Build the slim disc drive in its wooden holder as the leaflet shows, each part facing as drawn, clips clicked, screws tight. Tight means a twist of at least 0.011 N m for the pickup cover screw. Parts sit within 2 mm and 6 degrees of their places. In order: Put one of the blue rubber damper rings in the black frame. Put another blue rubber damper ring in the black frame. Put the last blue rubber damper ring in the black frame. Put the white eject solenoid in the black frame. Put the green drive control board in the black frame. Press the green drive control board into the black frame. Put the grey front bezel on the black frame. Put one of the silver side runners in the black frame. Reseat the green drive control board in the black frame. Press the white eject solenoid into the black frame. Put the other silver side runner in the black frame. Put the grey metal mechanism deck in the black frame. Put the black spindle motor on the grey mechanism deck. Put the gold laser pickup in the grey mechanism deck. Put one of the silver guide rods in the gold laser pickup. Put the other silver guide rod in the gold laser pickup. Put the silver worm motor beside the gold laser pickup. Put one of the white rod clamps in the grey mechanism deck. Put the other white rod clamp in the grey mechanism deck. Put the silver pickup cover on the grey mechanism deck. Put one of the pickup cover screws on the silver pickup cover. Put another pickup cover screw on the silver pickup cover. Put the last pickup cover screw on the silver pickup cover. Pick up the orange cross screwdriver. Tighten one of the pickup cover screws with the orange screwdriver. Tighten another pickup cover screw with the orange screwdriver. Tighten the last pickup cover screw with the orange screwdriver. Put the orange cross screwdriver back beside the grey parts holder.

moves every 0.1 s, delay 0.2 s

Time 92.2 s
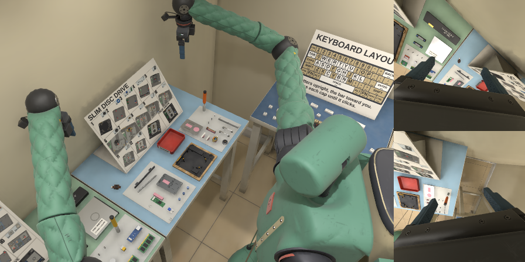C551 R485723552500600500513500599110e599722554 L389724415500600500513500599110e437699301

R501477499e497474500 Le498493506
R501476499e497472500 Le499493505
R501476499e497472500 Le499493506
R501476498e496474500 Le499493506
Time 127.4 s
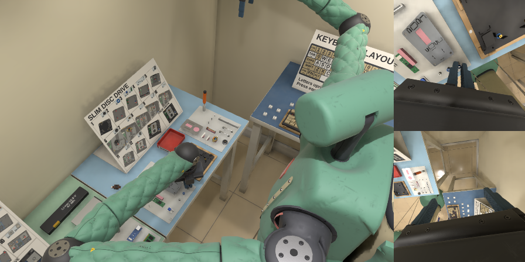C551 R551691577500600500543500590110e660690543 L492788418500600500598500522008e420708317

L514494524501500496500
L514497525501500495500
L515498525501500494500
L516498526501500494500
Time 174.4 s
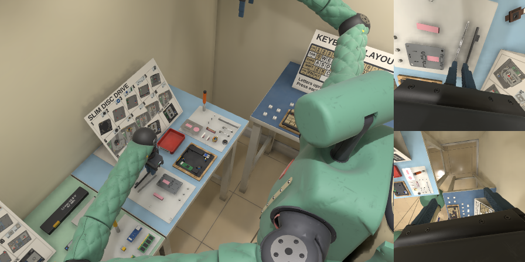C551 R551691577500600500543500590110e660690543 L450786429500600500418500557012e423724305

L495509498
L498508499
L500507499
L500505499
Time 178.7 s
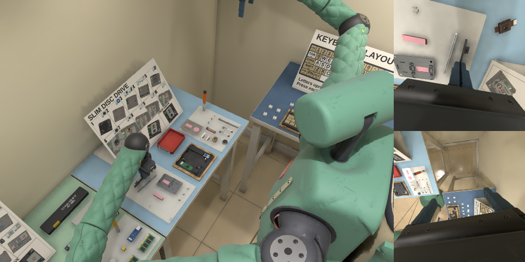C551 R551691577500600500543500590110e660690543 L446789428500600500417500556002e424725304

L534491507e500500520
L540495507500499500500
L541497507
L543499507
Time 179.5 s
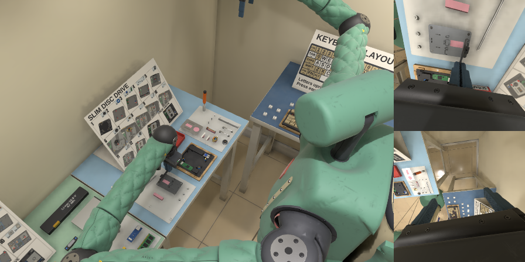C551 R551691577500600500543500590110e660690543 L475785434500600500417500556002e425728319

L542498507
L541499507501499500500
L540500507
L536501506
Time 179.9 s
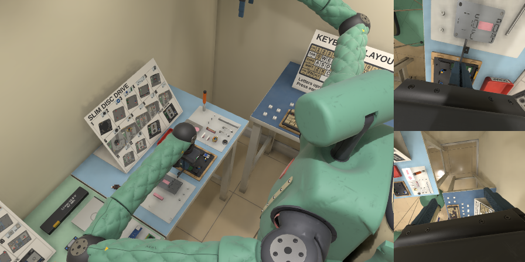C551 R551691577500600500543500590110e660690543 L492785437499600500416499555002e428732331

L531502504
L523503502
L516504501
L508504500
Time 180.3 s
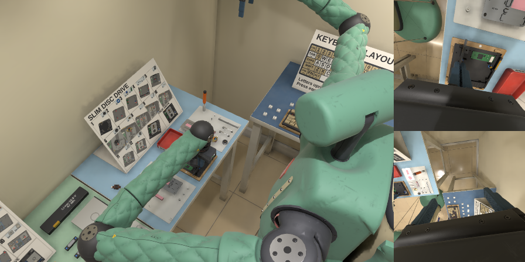C551 R551691577500600500543500590110e660690543 L507786440499600501416499554002e431736340

L504504500
L501502499
L501501499
hold
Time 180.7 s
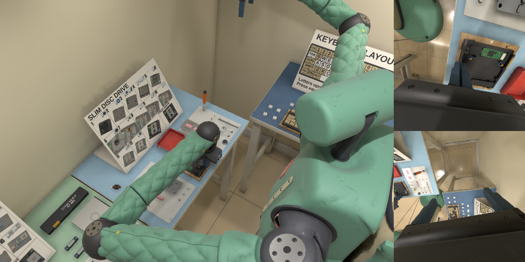C551 R551691577500600500543500590110e660690543 L510788441500600501416499554002e432737341

hold
hold
L500499498500499500500
L500500498
L501501499
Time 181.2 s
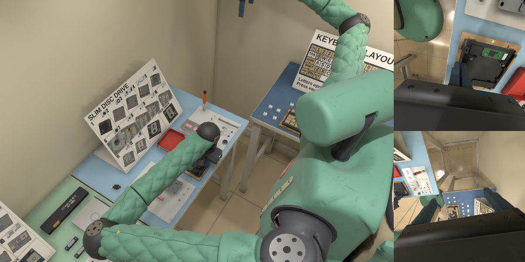C551 R551691577500600500543500590110e660690543 L510789441500600501416499554002e432738341

L501501499
L501502499
L500502499
hold
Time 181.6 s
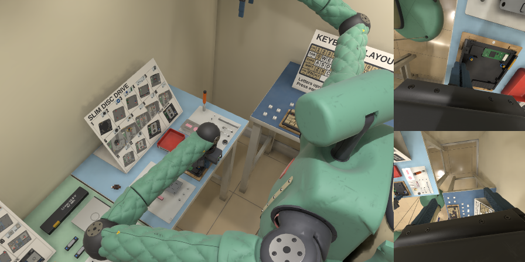C551 R551691577500600500543500590110e660690543 L510789441500600501416499553002e432738341

hold
hold
L501500498
L500501498
hold
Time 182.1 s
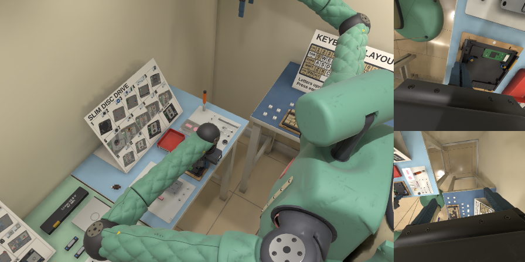C551 R551691577500600500543500590110e660690543 L510790441500600501416499553002e432738341

L500502499
hold
L500503499
hold
hold
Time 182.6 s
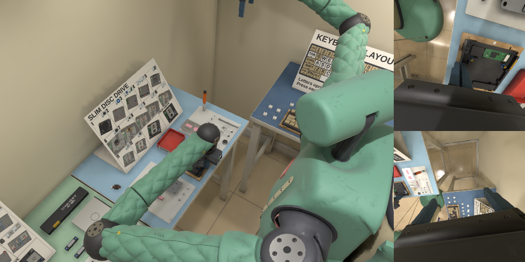C551 R551691577500600500543500590110e660690543 L510790441499600501416499554002e432738341

hold
L500501499
L500500499
L500498499
L500497499
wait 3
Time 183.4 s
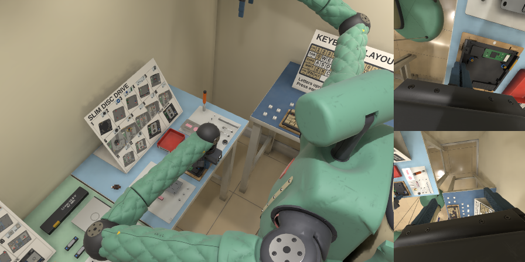C551 R551691577500600500543500590110e660690543 L510790441500600501416500554002e432738341

hold
L500499499500500500514
L500499499500500500510
hold
hold
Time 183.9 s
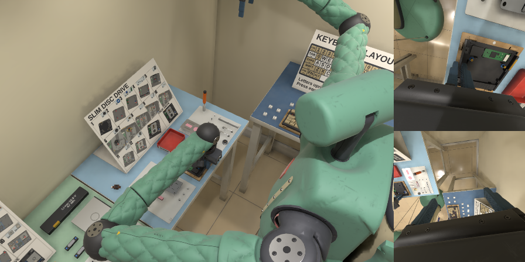C551 R551691577500600500543500590110e660690543 L509790441500600501415500553016e432738341

hold
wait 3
L501497499
L501494498
L499491498
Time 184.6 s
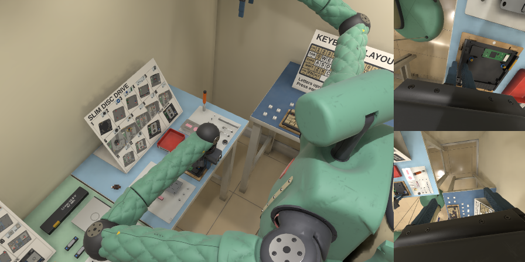C551 R551691577500600500543500590110e660690543 L510790441500600501416500553012e432738341

L495489497
L488489495500501500500
L480491492
L471494489500502500500
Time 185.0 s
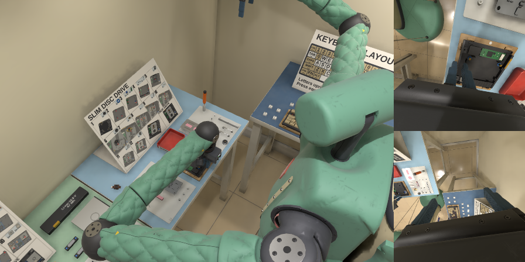C551 R551691577500600500543500590110e660690543 L507786440500600501416500554012e431736339

L465497487500503500500
L462499486500503500500
L462500486500503500504
L461500487500503500500
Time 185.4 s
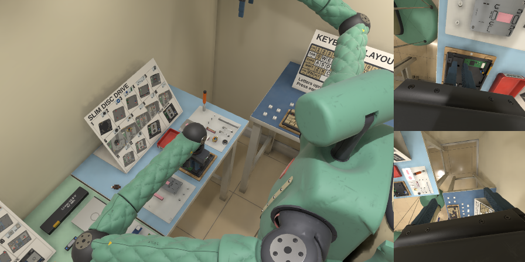C551 R551691577500600500543500590110e660690543 L493785435500600501418500557012e427732327

L461499487500503500500
L459499487500503500497
L460499487500503501500
L462499487500503501500
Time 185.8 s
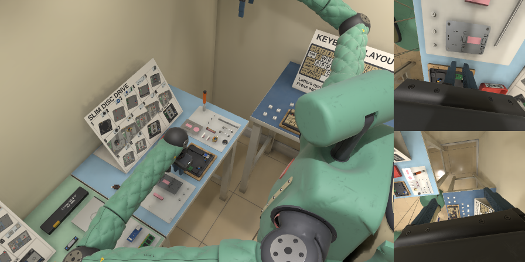C551 R551691577500600500543500590110e660690543 L477785430500600500420500561016e425728314

L463499487500503500500
L464500487500502500500
L467502488500502500500
L471503489
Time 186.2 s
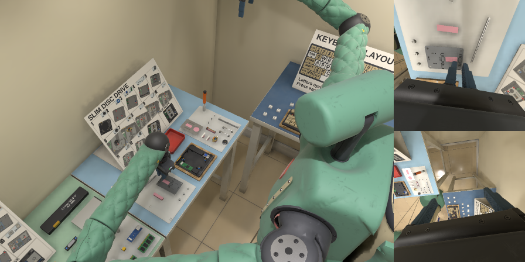C551 R551691577500600500543500590110e660690543 L461786425500600500423500564013e424724304

L477504491500501500500
L485505494
L491505497
L495504498
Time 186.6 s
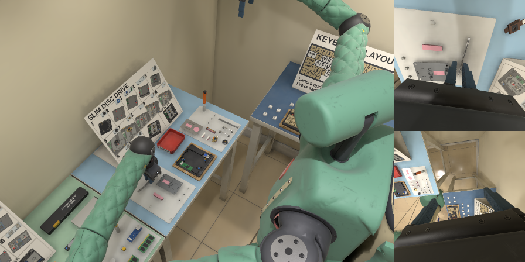C551 R551691577500600500543500590110e660690543 L451788421501600500424500565013e424723298

L497502498
hold
hold
hold
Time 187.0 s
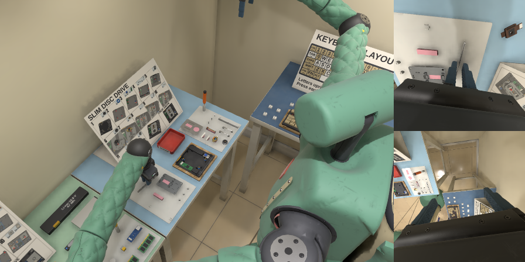C551 R551691577500600500543500590110e660690543 L449789421500600500424500565013e424724297

L501500499
L501501499500501500503
L501502499
L500503499500500500494
L501504499
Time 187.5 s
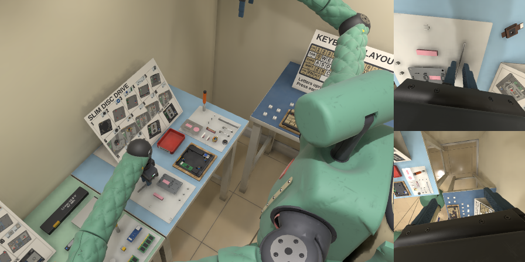C551 R551691577500600500543500590110e660690543 L449790421500600500424500566016e424724297

L501503499
L501502499
hold
hold
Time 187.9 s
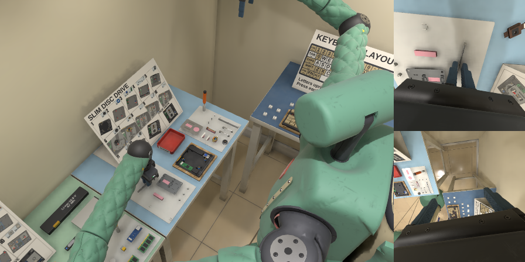C551 R551691577500600500543500590110e660690543 L449792421500600500424500565010e424725298

hold
L500499499500500501497
hold
hold
L501498499500500500497
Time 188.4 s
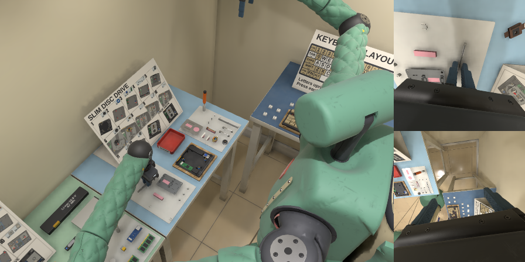C551 R551691577500600500543500590110e660690543 L449792421500600500424500565009e424725298

hold
hold
L500499498
hold
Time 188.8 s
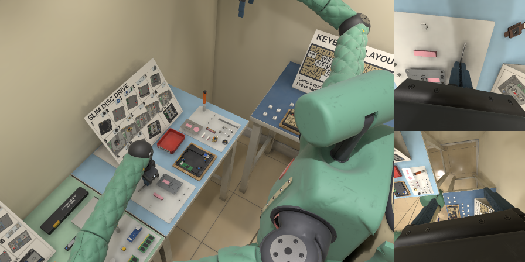C551 R551691577500600500543500590110e660690543 L449792421500600500424500565003e424725298

L500499499500500500504
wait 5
L501497498
L501494498
L501490499
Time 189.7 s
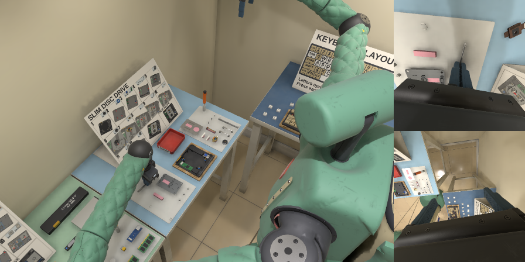C551 R551691577500600500543500590110e660690543 L449792421500600499424500565003e424725298

L502488499500501500500
L505487499500504500500
L507488500501506500500
L510490503501510500500e497493510
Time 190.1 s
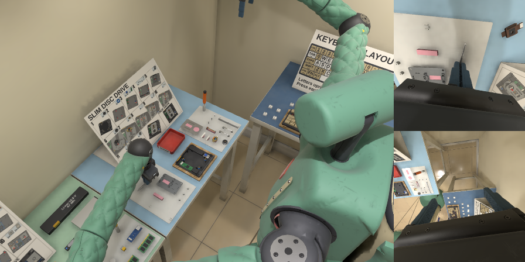C551 R551691577500600500543500590110e660690543 L450789421500600499425500566003e424723298

L512494505500513500500
L514497506500516500500
L516498506500517499500
L517498506500518500500
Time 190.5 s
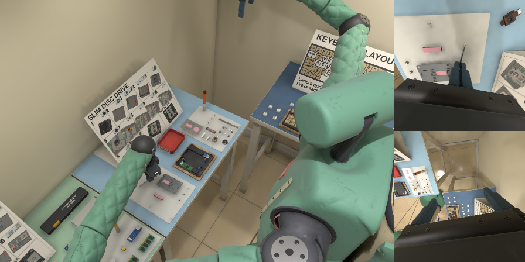C551 R551691577500600500543500590110e660690543 L454786423499600500436500577003e423720301

L516498505500517500500
L516498505500517500500
L516498505500517500500
L517498505500517500500
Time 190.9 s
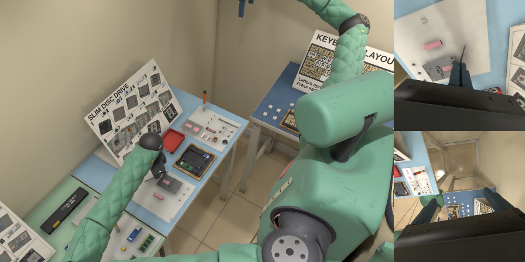C551 R551691577500600500543500590110e660690543 L461785426500600500458500591003e422720306

L517498505500517500500
L517498505500517500500
L517498505500517500500
L517497505500517500500
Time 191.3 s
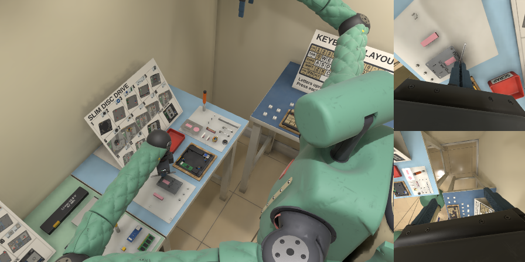C551 R551691577500600500543500590110e660690543 L467785429500600500482500598003e422719312

L516497506500517500500
L516497505500517500500
L517498505500518500500
L517498506501518500500
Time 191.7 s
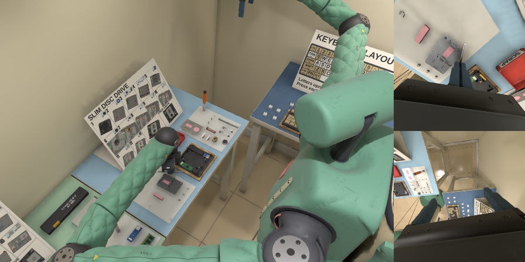C551 R551691577500600500543500590110e660690543 L474785431499600500507500600003e422718318

L517498506501517499500
L517498505500517499500
L517498505500517500500
L515499505500515500500
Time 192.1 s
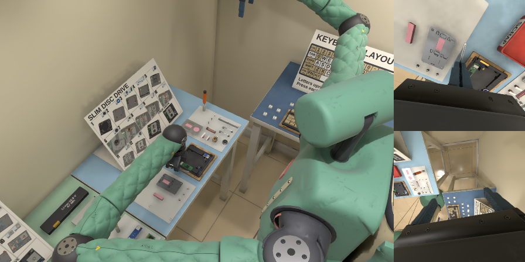C551 R551691577500600500543500590110e660690543 L481784434500600500532500595003e422717323

L513501505500512500500
L510504503500509500500
L507506502501505500500
L505506500501502500500
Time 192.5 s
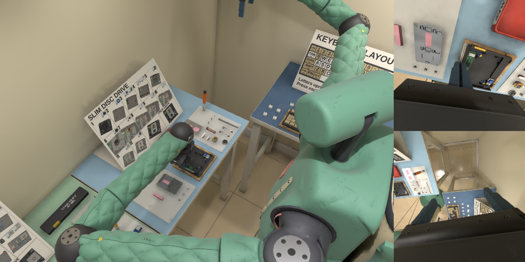C551 R551691577500600500543500590110e660690543 L487785437500600500551500586003e423717329

L504506499
L503505499
hold
L501500499
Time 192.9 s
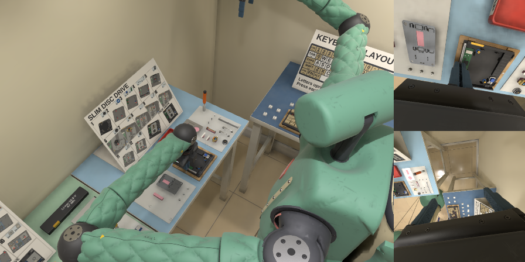C551 R551691577500600500543500590110e660690543 L489788437500600501553500585003e424719330

hold
hold
hold
L500499499
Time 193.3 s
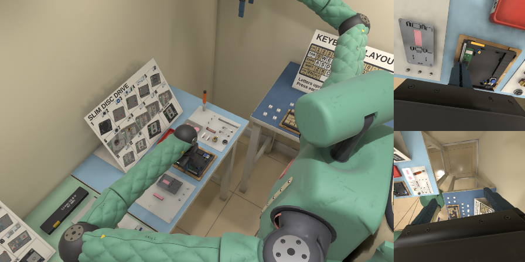C551 R551691577500600500543500590110e660690543 L489789437500600501553500585003e424719330

L500500500
L500501499
L501501499
L501502499
hold
L500500499
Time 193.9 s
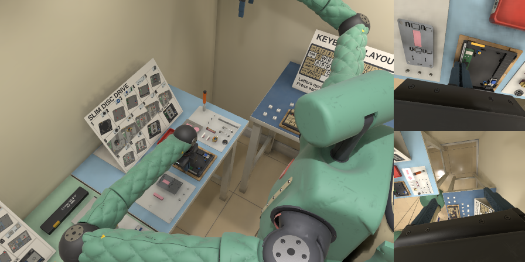C551 R551691577500600500543500590110e660690543 L489790437500600501553499585003e424719330

hold
hold
L500499498500501501500
hold
hold
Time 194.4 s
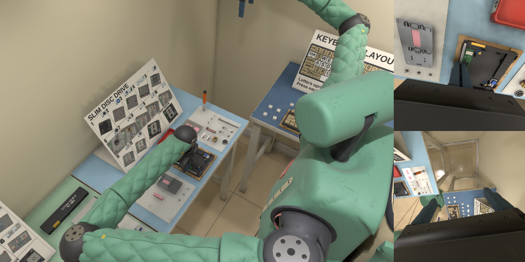C551 R551691577500600500543500590110e660690543 L489790437500600500554500584003e424719330

L501500498
hold
L500500498
L500500499
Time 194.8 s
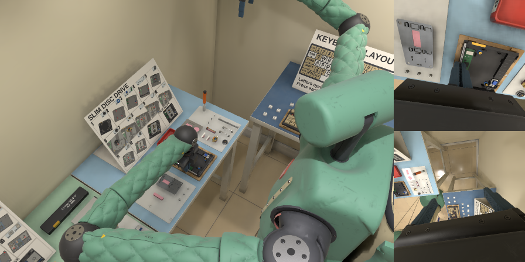C551 R551691577500600500543500590110e660690543 L489790437499600500554500584003e424719330

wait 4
L500500498
L500502499
hold
L500503499
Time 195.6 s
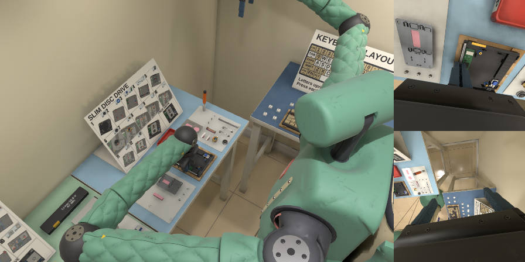C551 R551691577500600500543500590110e660690543 L489791437500600500554500584003e424720330

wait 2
L501501499
L501500499
L500498499
L500497498
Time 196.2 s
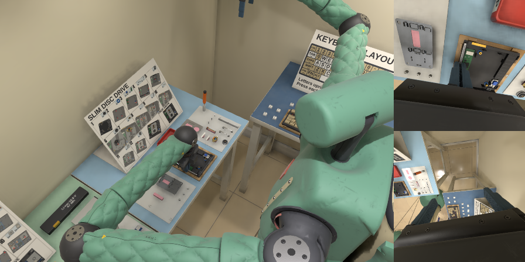C551 R551691577500600500543500590110e660690543 L489791437499600500554500584003e424720330

hold
hold
hold
hold
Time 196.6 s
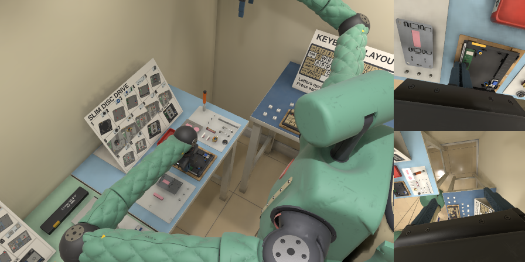C551 R551691577500600500543500590110e660690543 L489790437499600500554500584003e424719330

L501497499
L501496499
L501495499
L500495499
L500497499
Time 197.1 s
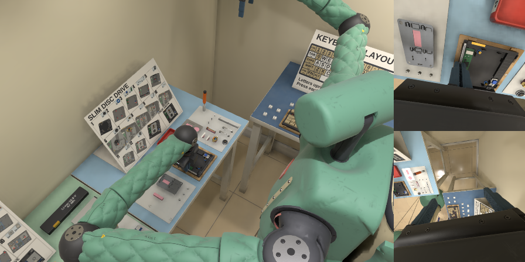C551 R551691577500600500543500590110e660690543 L489789437499600500554500584003e424719330

hold
L501501499
L501502500
L501503499
